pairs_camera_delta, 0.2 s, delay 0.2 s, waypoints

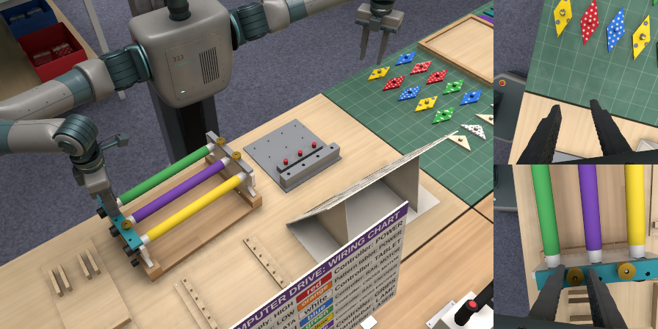R -345 105 1090, 6 65 76, 40 68 -61, 34. L 403 -346 1371, 6 64 76, 86 36 -37, 45. Base. Camera 1902, -6 -65 -76

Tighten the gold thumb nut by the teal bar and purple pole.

R: position x=+0 y=-1 z=+0 rotation rx=-1.9 ry=-22.2 rz=-26.0 | L: position x=+0 y=+0 z=+0 rotation rx=-0.5 ry=+0.0 rz=+0.5 | base forward=+0 left=+0 turn_left=+0.0
